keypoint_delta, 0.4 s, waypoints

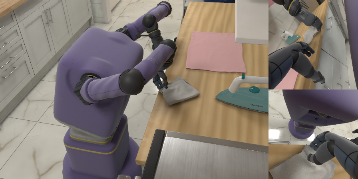R 89 798 1067, 27 90 -35, -54 44 71, 25, tips 16 24 106, 26 65 109, 7 65 109. L 87 783 1287, 9 99 6, -47 -1 88, 75, tips 17 5 106, 26 -85 107, 7 -85 107. Camera 1730, -4 61 79, 100 6 0

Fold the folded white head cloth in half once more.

R510482495503489486516488473t500501500i500491498m500491498 L499500500499500504503500496t500500500i500500501m500499500
